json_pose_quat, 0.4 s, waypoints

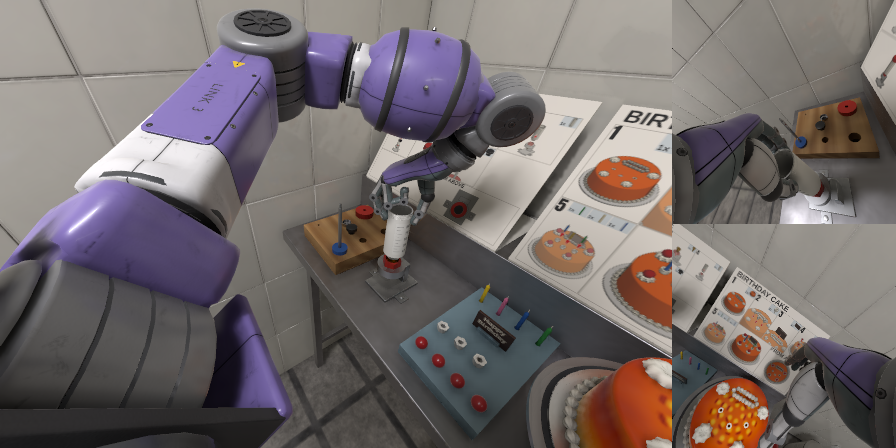R 477 -85 386, 0 0 -100, 100 0 0, 96, tips 15 -12 123, 21 106 124, 4 106 125, -13 107 122. L 466 351 195, 0 0 -100, 50 -87 0, 37, tips 15 -21 124, 24 -73 125, 6 -73 125, -10 -43 56. Base. Head 58 35. Camera 152 74 458, 43 69 -58, 85 -53 0
{"right": {"position": [0.477, -0.085, 0.386], "rotation": [0.000, -0.707, -0.707, 0.000], "gripper": 0.096, "thumb": [0.015, -0.012, 0.123], "index": [0.021, 0.106, 0.124], "middle": [0.004, 0.106, 0.125], "ring": [-0.013, 0.107, 0.122]}, "left": {"position": [0.466, 0.351, 0.195], "rotation": [0.001, -0.966, -0.259, 0.001], "gripper": 0.037, "thumb": [0.015, -0.021, 0.124], "index": [0.024, -0.073, 0.125], "middle": [0.006, -0.073, 0.125], "ring": [-0.010, -0.043, 0.056]}, "base": [0.000, 0.000, 0.000], "head": [1.013, 0.618]}

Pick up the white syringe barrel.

{"right": {"position": [0.478, -0.085, 0.385]}, "left": {"position": [0.468, 0.350, 0.191], "gripper": 0.021, "thumb": [0.017, -0.039, 0.120], "index": [0.022, -0.064, 0.123], "middle": [0.007, -0.066, 0.123], "ring": [-0.010, -0.042, 0.056]}}
